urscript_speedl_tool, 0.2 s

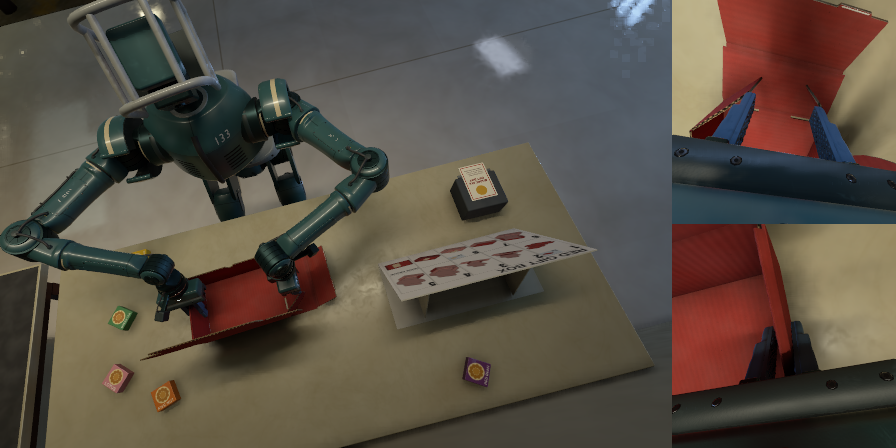R -482 925 103, 12 90 -41, -96 0 -28, 17. L -202 880 188, 1 100 0, 28 -1 -96, 61. Base. Camera 962, -9 93 37, 100 10 0

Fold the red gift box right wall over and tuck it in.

speedl(in_tool([0.004, 0.002, -0.013, 0.00, 0.00, 0.00]), a=5) # right
rq_move(240) # right
speedl(in_tool([0.000, 0.000, 0.000, 0.00, 0.00, 0.00]), a=5) # left
rq_move(113) # left
set_base([0.000, 0.000, 0.00])
